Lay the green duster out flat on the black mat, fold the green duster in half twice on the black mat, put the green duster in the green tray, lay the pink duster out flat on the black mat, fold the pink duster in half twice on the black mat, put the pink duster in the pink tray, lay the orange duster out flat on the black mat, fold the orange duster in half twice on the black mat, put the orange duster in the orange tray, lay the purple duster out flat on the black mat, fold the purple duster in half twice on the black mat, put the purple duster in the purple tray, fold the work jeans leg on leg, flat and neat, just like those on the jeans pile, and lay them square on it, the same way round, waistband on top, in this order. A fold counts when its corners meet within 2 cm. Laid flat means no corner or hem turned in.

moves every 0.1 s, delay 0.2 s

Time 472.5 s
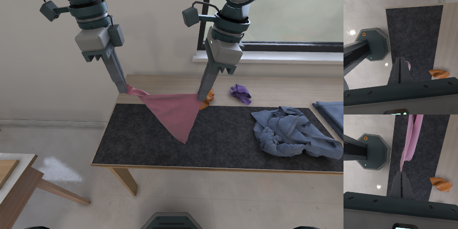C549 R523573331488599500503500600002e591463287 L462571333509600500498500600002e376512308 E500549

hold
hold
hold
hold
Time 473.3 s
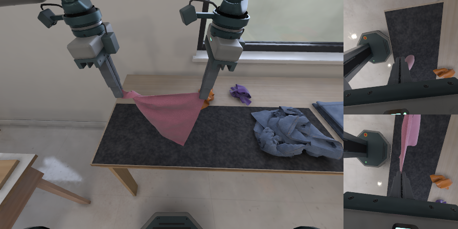C549 R523572331491600500503500600002e591463287 L460572331509600500502500600002e374513307 E500549

hold
hold
hold
hold
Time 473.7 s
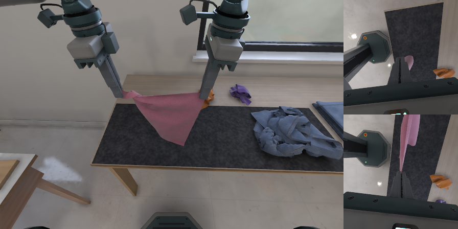C549 R523572331490600500503500600002e591463287 L460572331509600500502500600002e374513307 E500549

hold
hold
hold
hold
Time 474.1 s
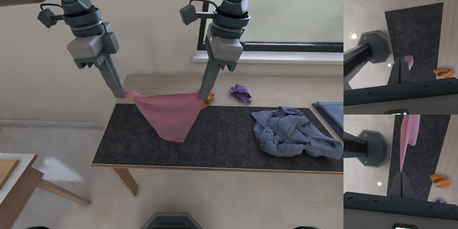C549 R523572331490600500503500600002e591463287 L460572331509600500502500600002e374513307 E500549

hold
hold
hold
hold
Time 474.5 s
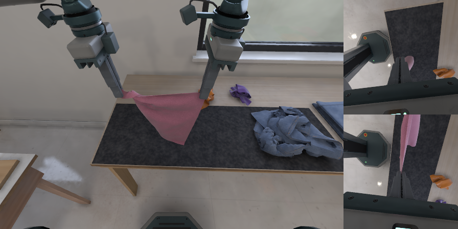C549 R523572331490600500503500600002e591463287 L460572331509600500502500600002e374513307 E500549

hold
hold
hold
hold
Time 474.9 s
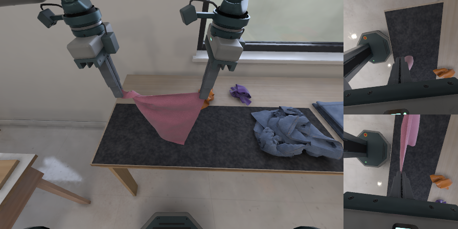C549 R523572331490600500503500600002e591463287 L460572331509600500502500600002e374513307 E500549

hold
hold
hold
hold
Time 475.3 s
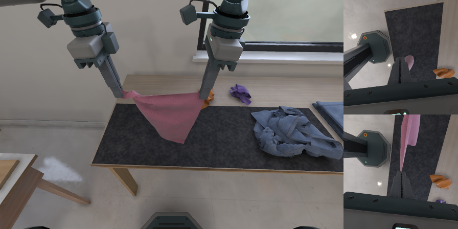C549 R523572331490600500503500600002e591463287 L460572331509600500502500600002e374513307 E500549

hold
hold
hold
hold
